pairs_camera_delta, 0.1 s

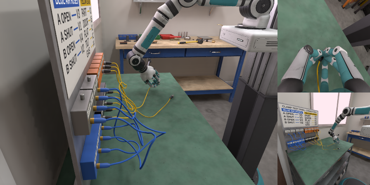R 114 -62 1171, 57 52 64, 28 61 -75, 6, tips 0 -11 140, 7 -3 139, 4 7 139, -5 13 141, -11 -10 141. Base. Camera 520, 1 -90 -45

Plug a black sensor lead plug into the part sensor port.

position x=-1 y=-4 z=-3 rotation rx=+0.0 ry=+0.1 rz=-0.2 grip=-6 thumb thumb_x=+0 thumb_y=+12 thumb_z=-8 index index_x=-17 index_y=+6 index_z=-14 middle middle_x=-11 middle_y=-15 middle_z=-13 ring ring_x=+11 ring_y=-22 ring_z=-18 little little_x=+20 little_y=+14 little_z=-17 | base forward=+0 left=+0 turn_left=+0.0
